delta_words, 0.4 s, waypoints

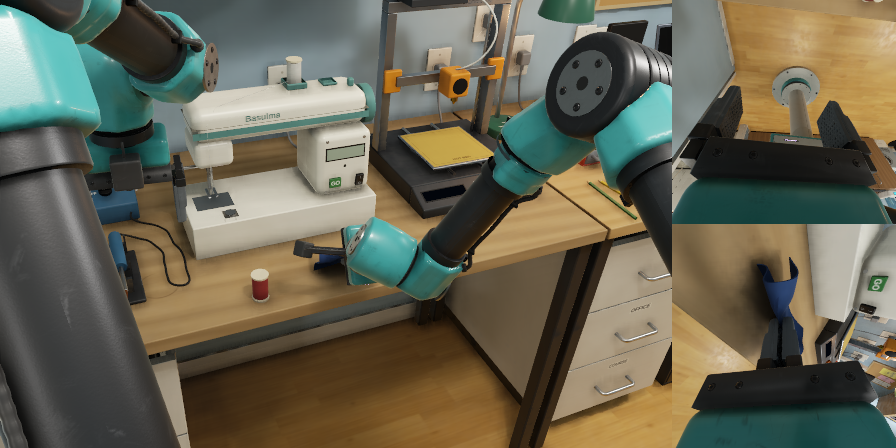R 50 654 873, -17 63 76, -14 -78 61, 3. L -229 416 634, 0 100 0, 96 0 29, 94. Camera 699, 2 56 83, 100 -3 0

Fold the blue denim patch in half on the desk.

R right 3 down 8 near 9 close 3
